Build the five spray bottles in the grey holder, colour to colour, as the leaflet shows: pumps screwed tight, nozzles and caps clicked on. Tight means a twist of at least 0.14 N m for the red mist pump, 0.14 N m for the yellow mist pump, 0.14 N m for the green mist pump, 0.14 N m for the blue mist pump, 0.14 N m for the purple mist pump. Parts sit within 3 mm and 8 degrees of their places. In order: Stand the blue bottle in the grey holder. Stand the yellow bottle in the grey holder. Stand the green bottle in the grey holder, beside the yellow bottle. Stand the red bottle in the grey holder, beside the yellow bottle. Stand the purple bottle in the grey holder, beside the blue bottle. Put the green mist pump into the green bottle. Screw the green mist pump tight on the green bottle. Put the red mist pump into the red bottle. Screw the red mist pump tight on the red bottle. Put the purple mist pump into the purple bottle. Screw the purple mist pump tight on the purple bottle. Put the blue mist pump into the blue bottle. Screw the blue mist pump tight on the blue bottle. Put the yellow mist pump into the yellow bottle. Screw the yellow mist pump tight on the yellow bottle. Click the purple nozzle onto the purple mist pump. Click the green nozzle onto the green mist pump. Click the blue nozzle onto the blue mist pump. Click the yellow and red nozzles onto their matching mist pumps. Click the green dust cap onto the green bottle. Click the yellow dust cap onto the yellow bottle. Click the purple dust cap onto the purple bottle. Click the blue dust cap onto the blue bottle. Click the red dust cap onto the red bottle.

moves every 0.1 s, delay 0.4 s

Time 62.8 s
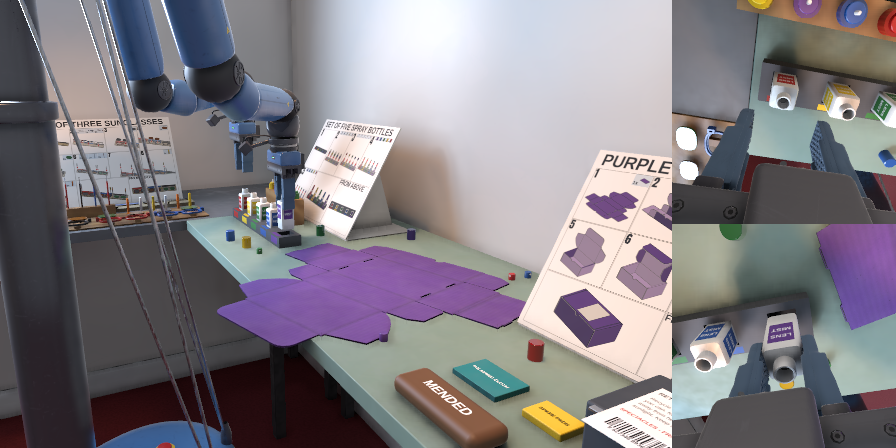C514 R470571572500600500545500411031e449495496 L436557639500600500545500411052e397502569

hold
hold
R500500499500500500521
hold
hold
R500500500
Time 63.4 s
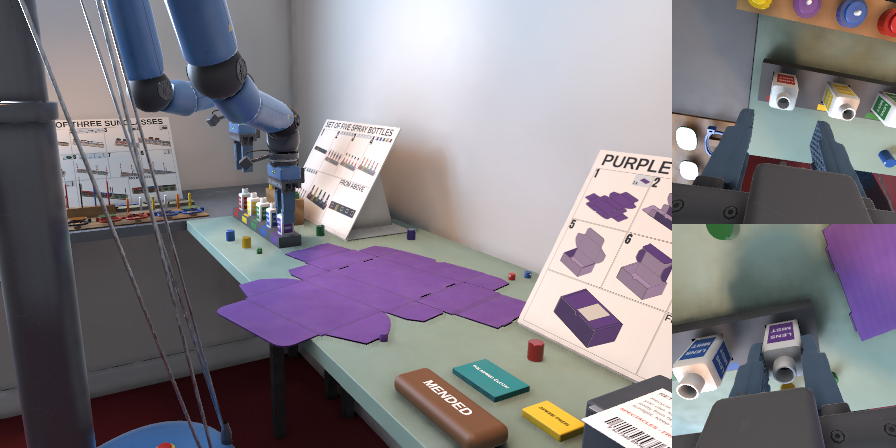C514 R470578572500600500544500410031e450493499 L436557639500600500545500411052e397502569

hold
hold
R500491500500500500522
R500474500
R507471491500499500522
R520482476500498500500
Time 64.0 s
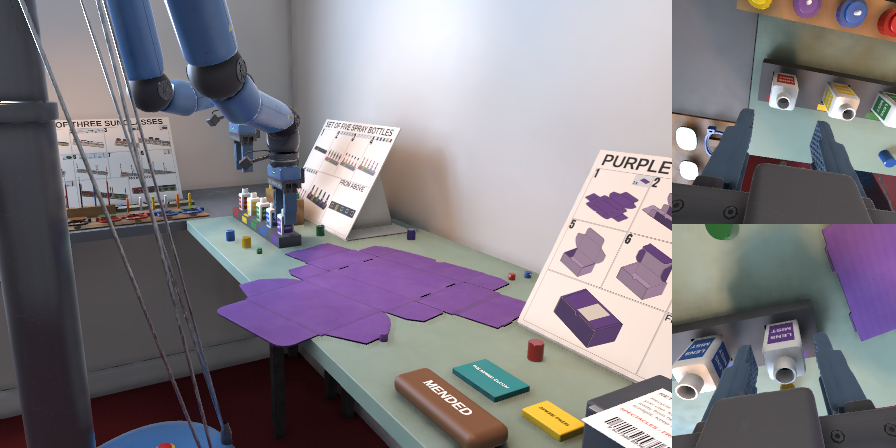C514 R470578571500600500544500410052e450493499 L436557639500600500545500411052e397502569

R529495465500497501500
R532503461499496501500
R533508460499496500500
R533509461500496499500
R533509461500495499500
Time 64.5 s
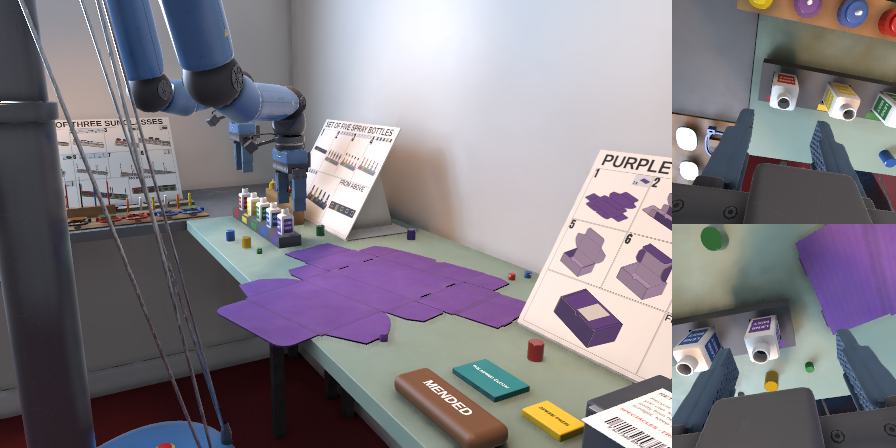C514 R476568565500600501546500411088e450496492 L436558639500600500545500411052e397502569

R532509461500495500500
R532509461499495500500
R533508462499494499500
R532509461500494499500
R532509461500495499500
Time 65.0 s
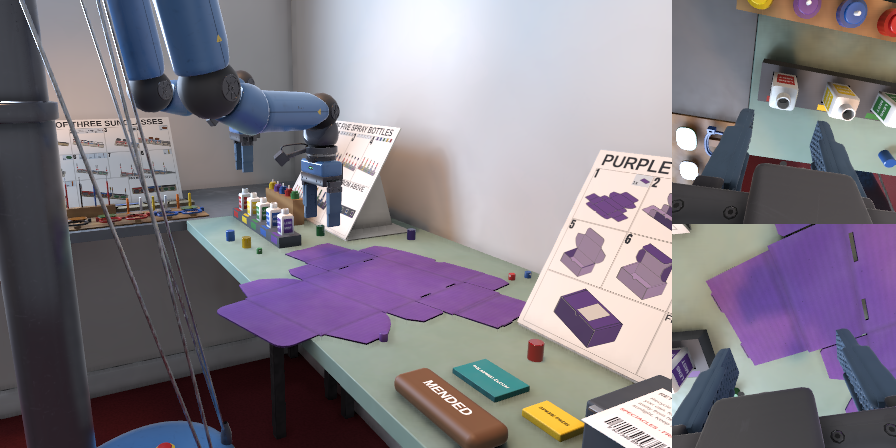C514 R494572543500600500554501416088e451500478 L436557639500600500545500411052e397502569

R532508462499495500500
R533508462499495500500
R533509462500496499500
R533511462500496499500
R527516468499497499500
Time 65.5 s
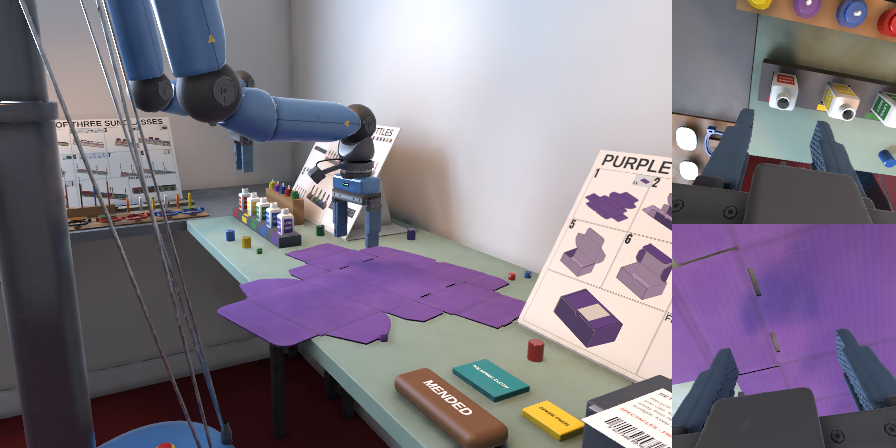C514 R512577521500600500562501422088e452501471 L436557639500600500545500411052e397502569

R516523481499498499500
R507522492
R502514498
R500508500
R500506500500500500500
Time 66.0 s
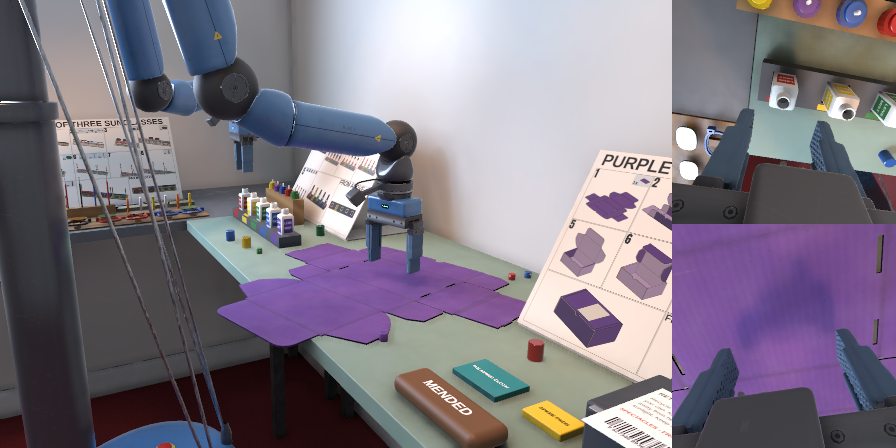C514 R528584502500600500568500427088e459500469 L436557639500600500545500411052e397502569

R500504500
hold
hold
hold
R497503499500501500500
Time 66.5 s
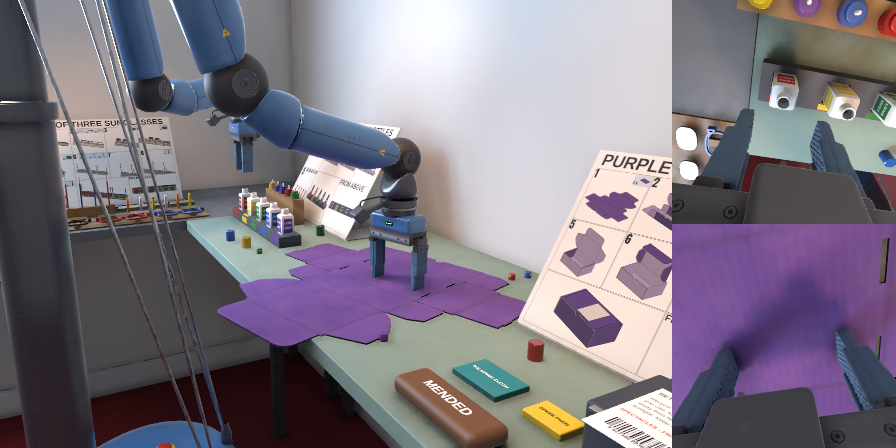C514 R529591501500600500568500427088e463499470 L436557639500600500545500411052e397502569

R493503498500504500500
R488503497500507500500
R484504496500508500500
R480504495499509501500
R480504495499510501500
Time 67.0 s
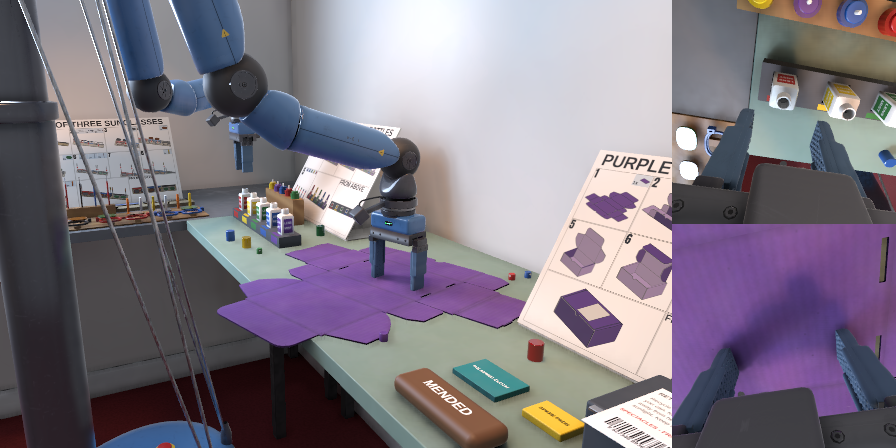C514 R529591501500600500568500426088e463499470 L436558639500600500545500411052e397502569

R481503496500510500500
R482504496500509500500
R485504496499508501500
R489504497499506501500
R494504499
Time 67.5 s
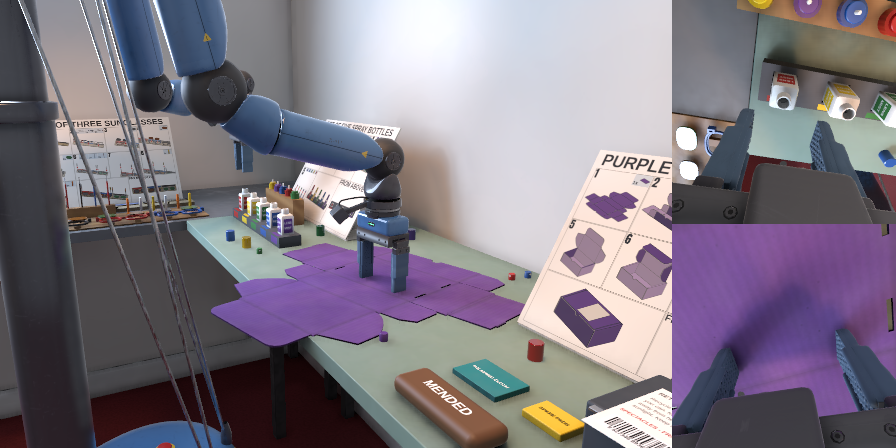C514 R521591499500600500555500416088e455501467 L436557639500600500545500411052e397502569

hold
R497504499
hold
R497502498500501501460
R498492491500503501460
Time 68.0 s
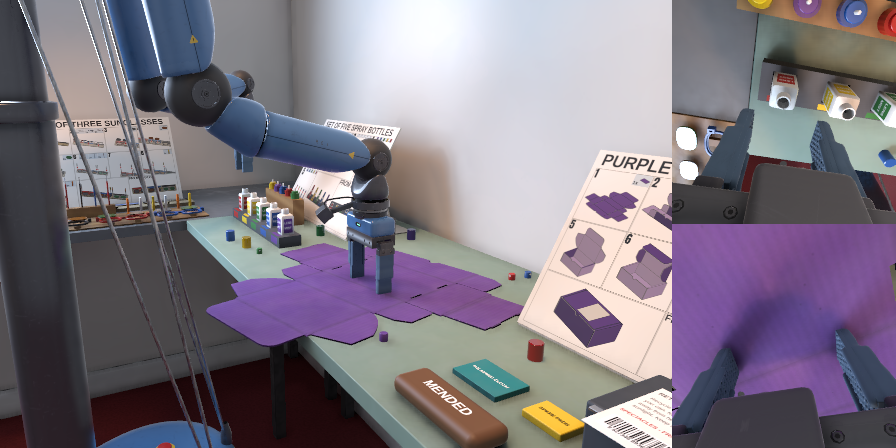C514 R516591498500600500546500411087e450502464 L436557639500600500545500411052e397502569

R501483481500506500460
R506484468500512499500
R507492455499518500500
R509497451499521500460
R509499450500523500460
R508500450500523500460 L500500500
R508500451499521500460
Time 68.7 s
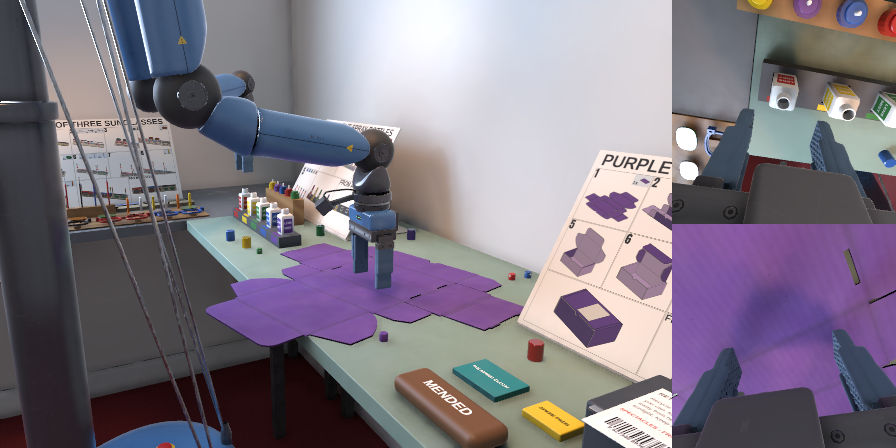C514 R517586490500600500536500407075e446503461 L436558639500600500545500411052e397502569

R508500457499516500464
R506500465499511500500
R504500479499506500500
hold
hold
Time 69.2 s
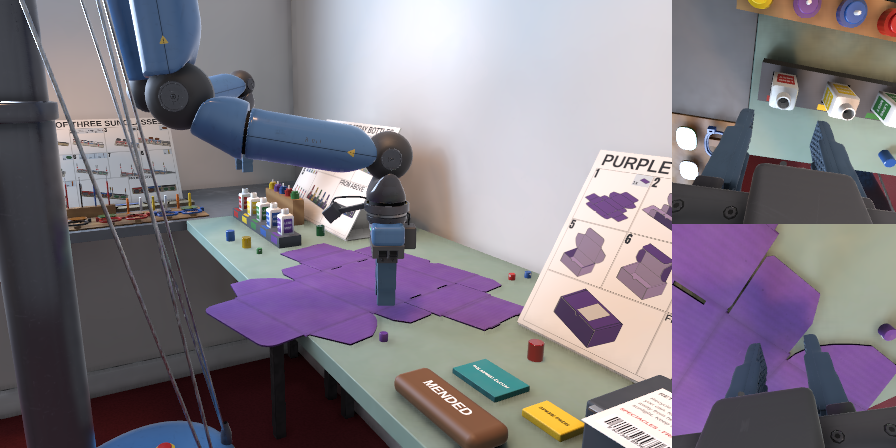C514 R521585462500600501495501400028e445503459 L436557639500600500545500411052e397502569

hold
hold
R497508499
R495516498
R496515498
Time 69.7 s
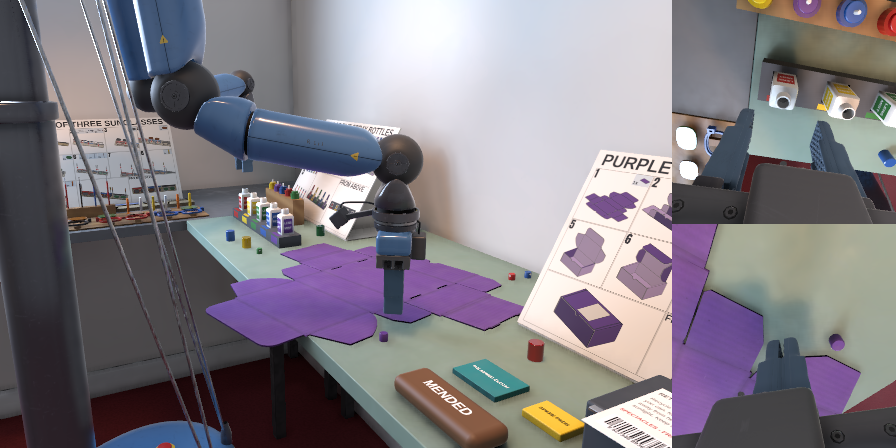C514 R523585452500600500485500401003e447503458 L436557639500600500545500411052e397502569

R498510500
R496505501
R493501501
R489500501500502500500
R487500500500505500500
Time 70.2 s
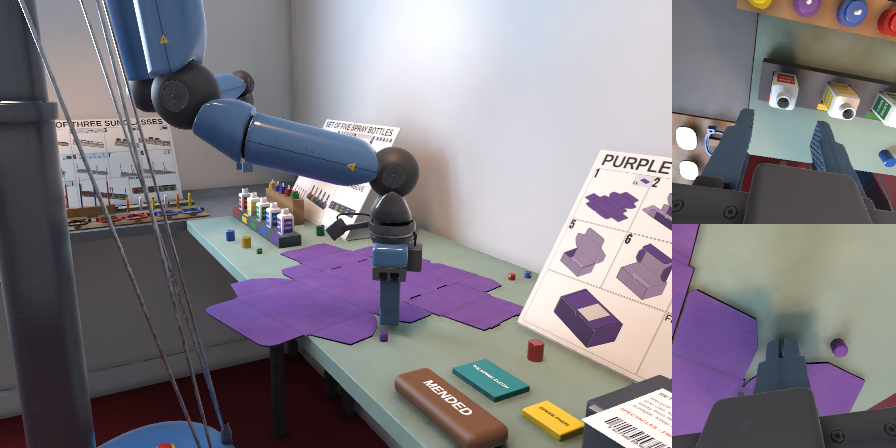C514 R521590452500600500485500401003e447503458 L436557639500600500545500411052e397502569

R484500500500506500500
R483501500500505500500
R482500500500505500500
R481500500500506500500
R481500501500506500500
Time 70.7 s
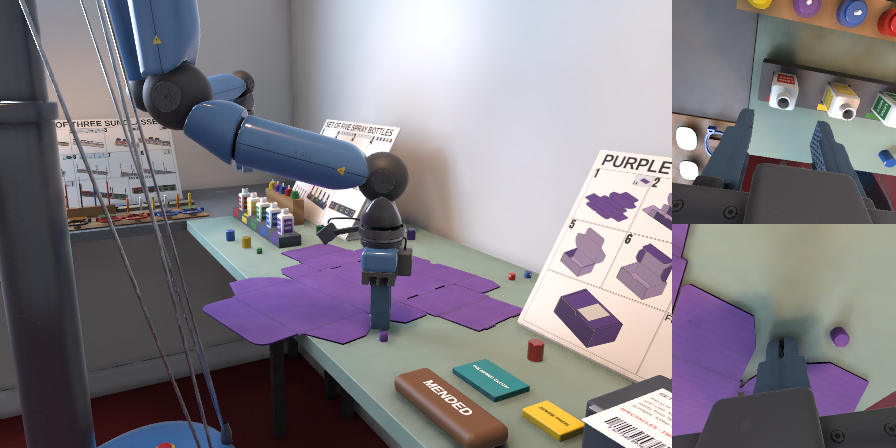C514 R517591452500600500481500402003e443503458 L436557639500600500545500411052e397502569

R481500501500506500500
R482500500500506500500
R484500500500505500500
R487500500500504500500
R490501500500503500500
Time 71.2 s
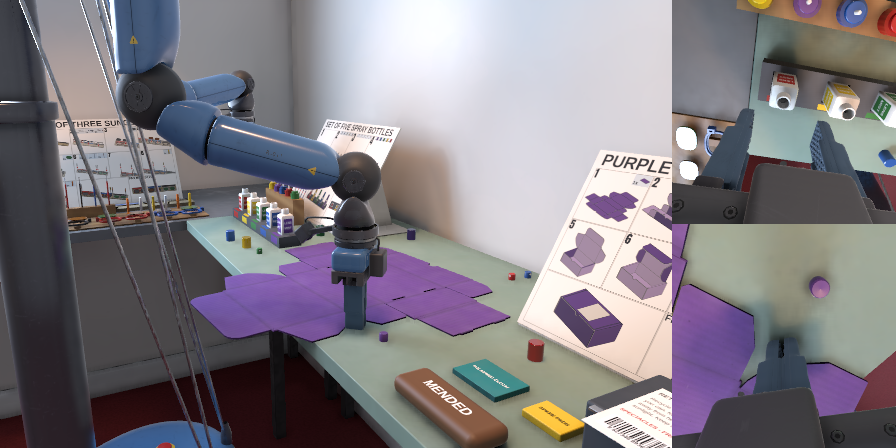C514 R507591453500600500471500404003e433503459 L436557639500600500545500411052e397502569

R495500500500502500500
hold
hold
hold
R502498499
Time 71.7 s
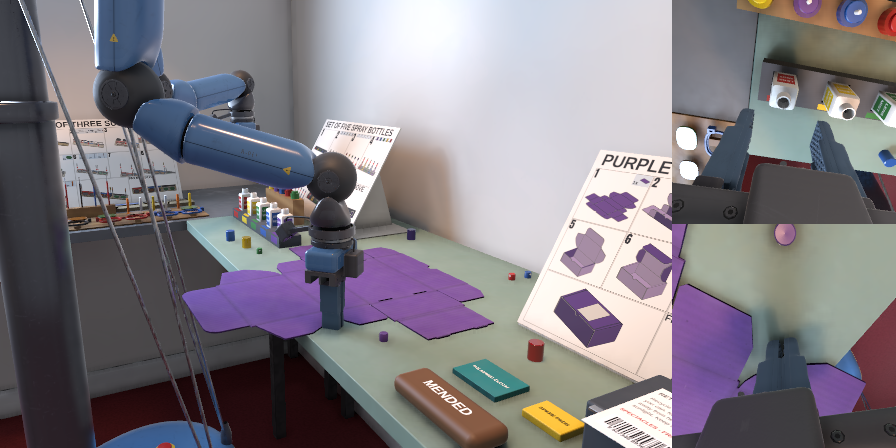C514 R499591453500600500462500407003e425502460 L436557639500600500545500411052e397502569

R505495498
R506488498
R506479497500500500527
R514470494
R522462492
R527457490
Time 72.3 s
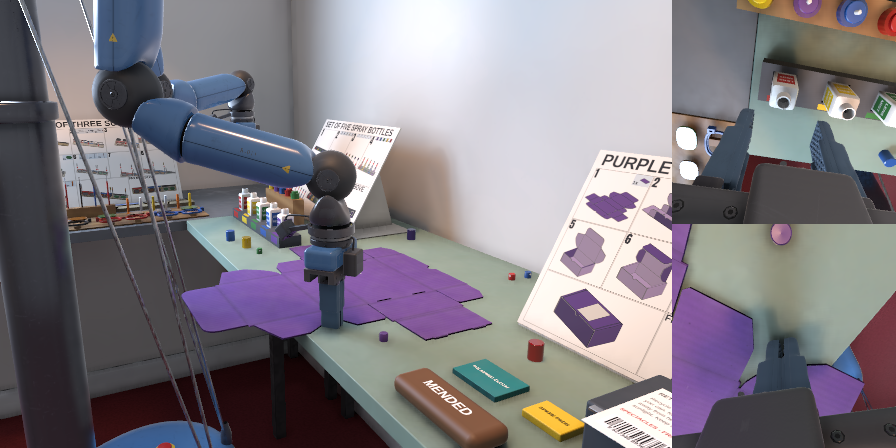C514 R499590452500600500462500408003e425502460 L436557639500600500545500411052e397502569

R529456489
R528459490
R524464491
R514478494
hold
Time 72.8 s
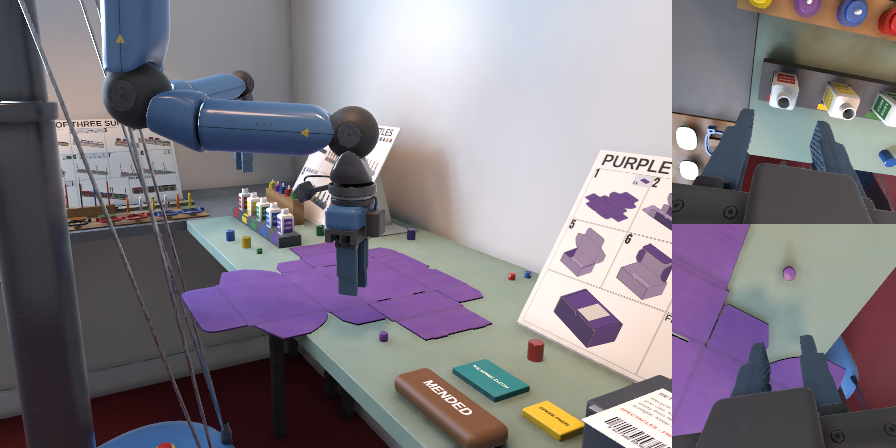C514 R509572449501600500462500408030e430503460 L436557639500600500545500411052e397502569

hold
hold
L513501493500488500487
L528502487500475500500
L535502484500466500500
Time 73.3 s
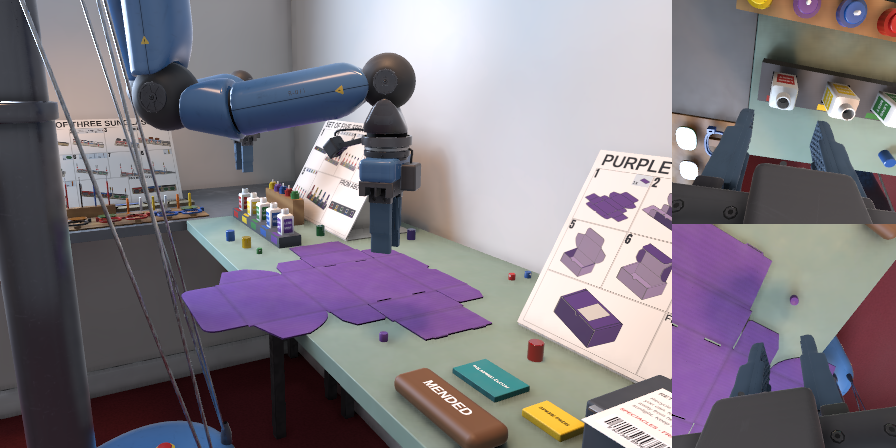C514 R519557445500600500462500408030e440503458 L436557639500600500545500411052e397502569

L535503483500459500500
L534503483500455500500
L533503484500455499500
L534503484500455499500
L534504483499456499500
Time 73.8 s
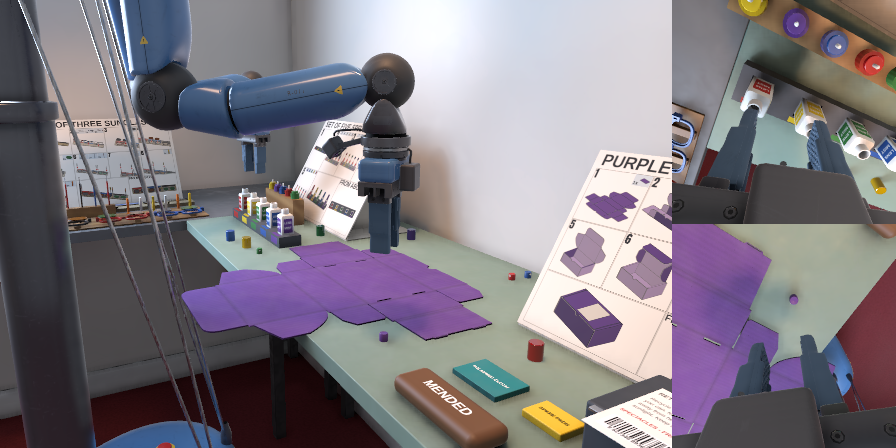C514 R518558445500600500462500408030e440503458 L446558634500600500572500430040e399501569

L531507485500464499500
L525509488500473500500
L514506493500485500500
hold
hold
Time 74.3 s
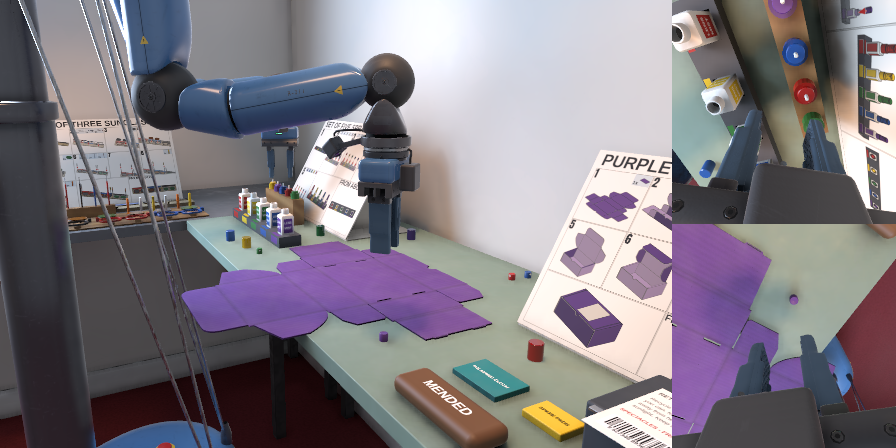C514 R518558445500600500462500408030e440503458 L465560625500600500600500509039e406500570

hold
hold
L502512500
L503524499
L502524499
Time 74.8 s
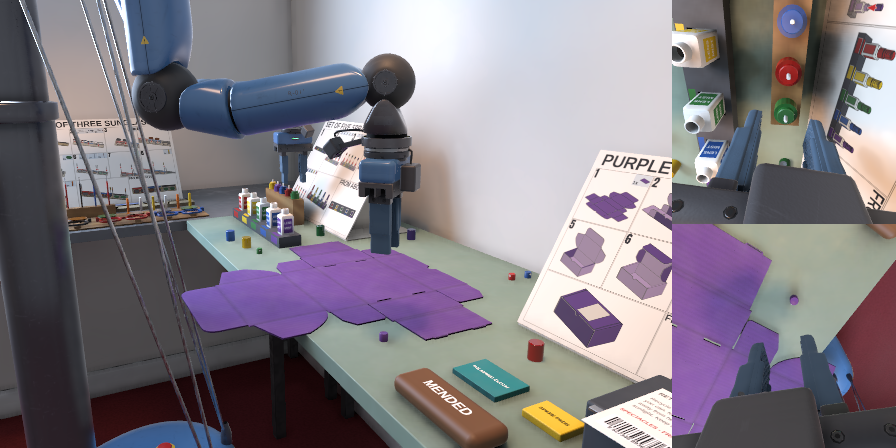C514 R518558445500600500462500408030e440503458 L472563621500600500594500533039e410499571

L501517500
L500509500
L500502500
hold
L500499500500500500461
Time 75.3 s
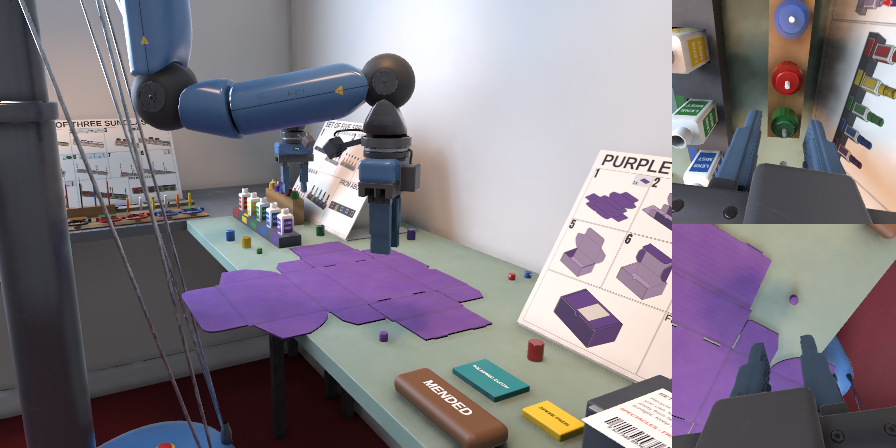C514 R518558445500600500462500408030e440503458 L472571621500600500594500533039e411499572

hold
hold
hold
hold
hold
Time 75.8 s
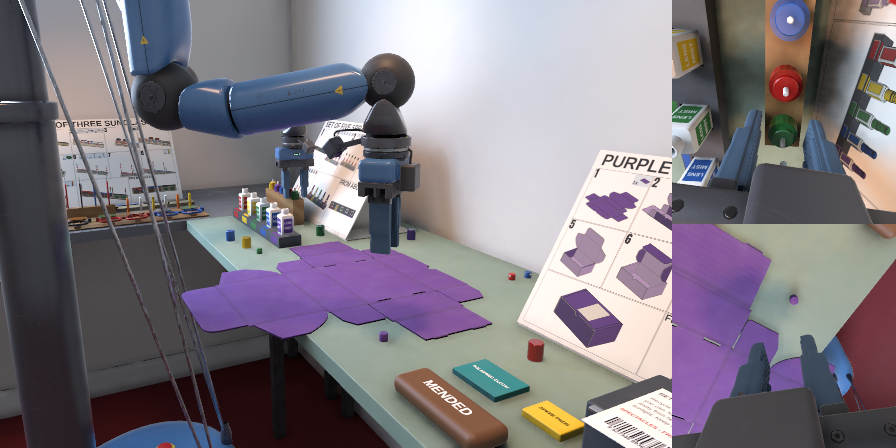C514 R518558445500600500462500408030e440503458 L472573621500600500594500533039e411499572

L500498500
L500487500
L499476500
L499470500
L500468500
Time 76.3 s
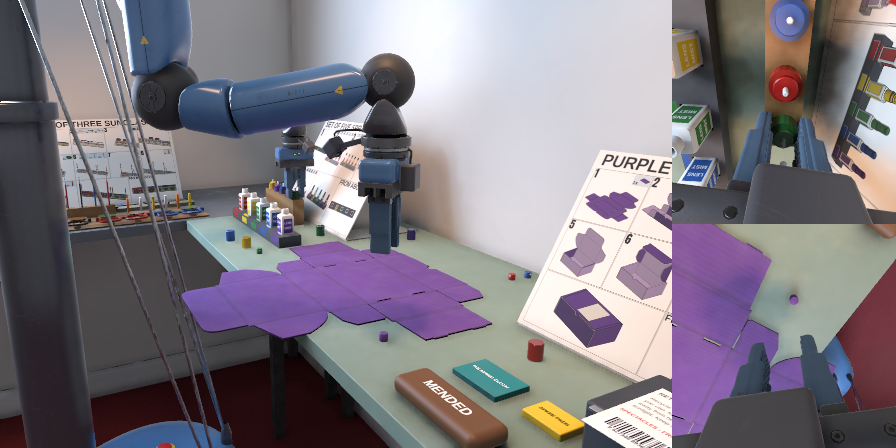C514 R518558445500600500462500408030e440503458 L472573621500600500594500533023e411499572

L500469500
L500474500
L500485500
hold
hold
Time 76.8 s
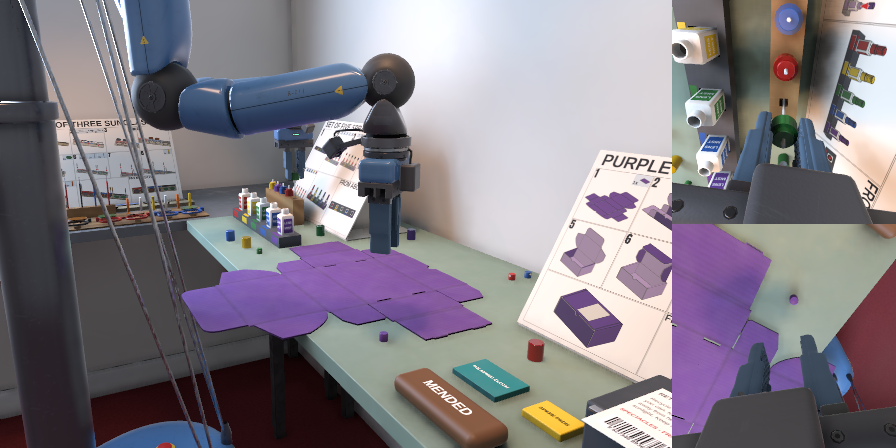C514 R518558445500600500462500408030e440503458 L472559621500600500594500533023e410499571

hold
hold
L492497493500486499500
L483494486500472500500
L480494483500464500500
L481494484499459500500
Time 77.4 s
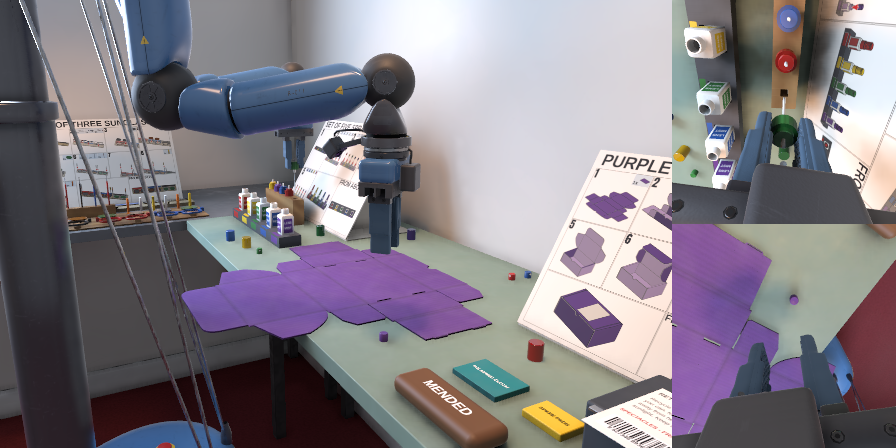C514 R518558445500600500462500408030e440503458 L472553621500600500594500533023e410499571

L482495485499456500500
L482496485500456500500
L482496485500457500500
L482497485499458500500
L484502487499462501500
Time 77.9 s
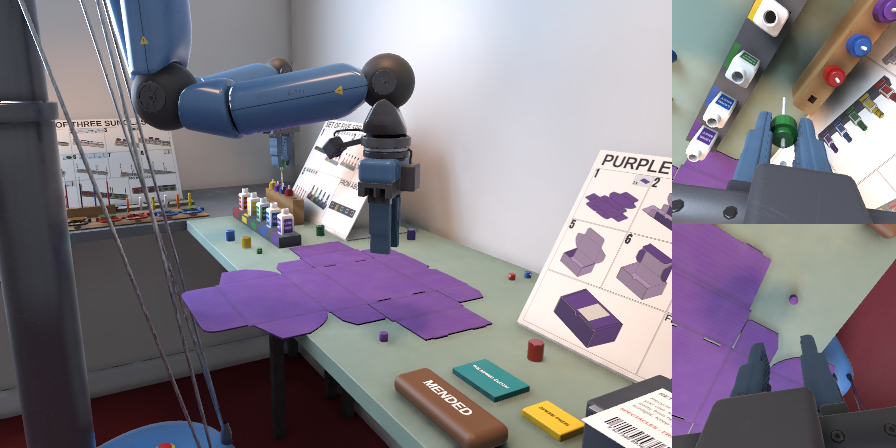C514 R518558445500600500462500408030e440503458 L463550614501600500558500582023e402502565

L487506489500470501500
L493505494500484500500
L498502498500495500500
hold
hold
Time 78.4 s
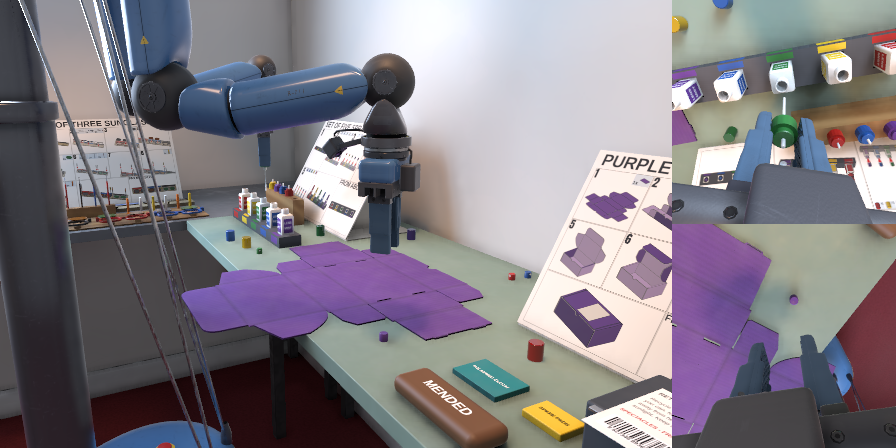C514 R518558445500600500462500408030e440503458 L454550606500600500484500599023e393503558

L500512501
L501525501
L500528501
L500525501
L500515500
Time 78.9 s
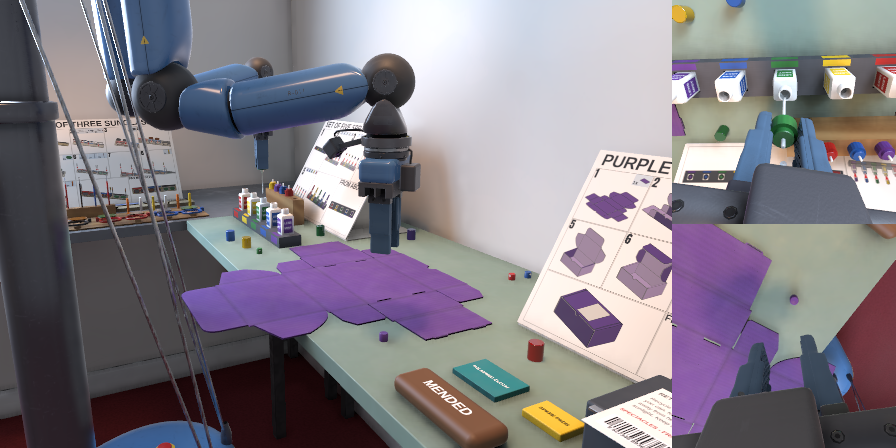C514 R518558445500600500462500408030e440503458 L453551605500600500475500597023e391503556

hold
hold
hold
L500509500
L500517500
